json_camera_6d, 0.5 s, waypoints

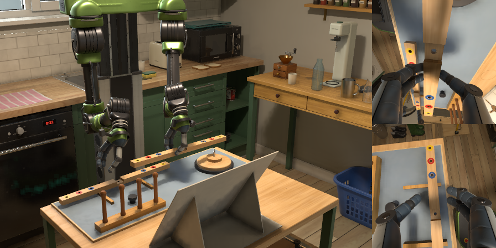R -304 159 1719, -38 92 -1, -65 -26 72, 50, tips 0 -34 146, 12 33 147, -12 33 147. L -47 108 1818, -21 95 21, 64 30 -71, 23, tips 0 16 144, 12 -24 146, -12 -24 146. Base. Camera 847, 0 -94 -34
{"right": {"position": [-0.304, 0.159, 1.719], "rotation": [-0.660, -0.283, -0.696, -0.646, -0.259, 0.718], "gripper": 0.050, "thumb": [0.000, -0.034, 0.146], "index": [0.012, 0.033, 0.147], "middle": [-0.012, 0.033, 0.147]}, "left": {"position": [-0.047, 0.108, 1.818], "rotation": [0.735, 0.020, 0.677, 0.643, 0.297, -0.706], "gripper": 0.023, "thumb": [0.000, 0.016, 0.144], "index": [0.012, -0.024, 0.146], "middle": [-0.012, -0.024, 0.146]}, "base": [0.000, 0.000, 0.000]}

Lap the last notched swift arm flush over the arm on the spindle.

{"right": {"position": [-0.274, 0.174, 1.747], "rotation": [-0.661, -0.279, -0.696, -0.647, -0.258, 0.718], "gripper": 0.049, "thumb": [0.000, -0.034, 0.146], "index": [0.012, 0.033, 0.146], "middle": [-0.012, 0.033, 0.146]}, "left": {"position": [0.059, 0.084, 1.894], "rotation": [0.739, -0.002, 0.674, 0.642, 0.307, -0.703], "gripper": 0.009, "thumb": [0.000, -0.010, 0.131], "index": [0.012, 0.001, 0.136], "middle": [-0.012, 0.001, 0.137]}, "base": [0.000, 0.000, 0.000]}
